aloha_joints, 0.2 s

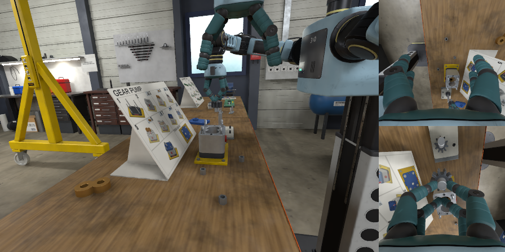R joints 104 19 -96 94 -77 88 83, 444 -13 195, -1 -1 -100, -99 16 0, 11, tips 19 -13 130, 19 14 131, -19 4 130, -19 -5 130. L joints 124 80 -95 112 -73 114 34, 379 367 313, 0 1 -100, 100 -2 0, 112, tips 19 66 131, 19 -66 131, -19 -66 131, -19 66 131. Torso joints 755. Base. Camera 395 748 294, 20 -94 -27, -98 -20 -5
[2.172, 1.389, -1.667, 1.946, -1.280, 1.991, 0.590, 1.00, 0.019, 0.066, 0.131, 0.019, -0.066, 0.131, -0.019, -0.066, 0.131, -0.019, 0.066, 0.131, 1.808, 0.327, -1.678, 1.636, -1.347, 1.535, 1.453, 0.10, 0.019, -0.013, 0.130, 0.019, 0.014, 0.131, -0.019, 0.004, 0.130, -0.019, -0.005, 0.130, 0.755, 0.000, 0.000, 0.000]

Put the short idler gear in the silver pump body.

[2.172, 1.390, -1.666, 1.947, -1.279, 1.990, 0.590, 1.00, 0.018, 0.066, 0.131, 0.019, -0.066, 0.132, -0.019, -0.067, 0.131, -0.019, 0.066, 0.131, 1.788, 0.087, -1.661, 1.416, -1.348, 1.537, 1.405, 0.00, 0.019, 0.007, 0.119, 0.019, -0.020, 0.110, -0.019, -0.025, 0.108, -0.019, 0.024, 0.109, 0.755, 0.000, 0.000, 0.000]
